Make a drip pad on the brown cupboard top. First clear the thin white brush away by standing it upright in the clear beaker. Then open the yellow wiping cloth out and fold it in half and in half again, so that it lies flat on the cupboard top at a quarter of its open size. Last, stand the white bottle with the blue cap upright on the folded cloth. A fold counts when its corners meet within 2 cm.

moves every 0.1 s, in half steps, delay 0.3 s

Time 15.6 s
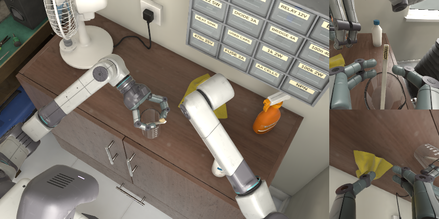C562 R529755392491594533403500474035t500473645i512525647m488525647e566737289 L497761380566546441434499425029t500524630i512478631m488477631e383769364

L477474517
R499500502 L465462531503498500500
R496508507 L462456541504496501500
R494526522 L464452551506492502500
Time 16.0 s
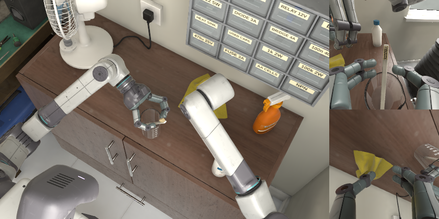C562 R529755392491594533403500474035t500473645i512525647m488525647e566737289 L496760381566546441434499425029t500524630i512477631m488477631e383768365

R491548540 L473454559512484505500
R490566555 L480456565517478504500
R487570560 L489462565519476506500
R488562553503500500500 L494468553517478504500
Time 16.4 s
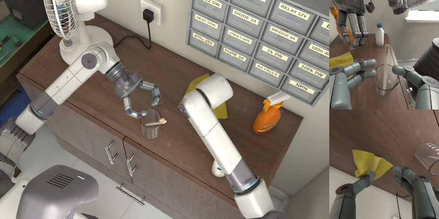C562 R528759395491594533403500474035t500473645i512525647m488525647e563738292 L489751390568548445437501422029t500524630i512477631m488477631e379763369

R490546539 L497476537513484503500
R494528522 L497484521509490502500
R499510507
hold
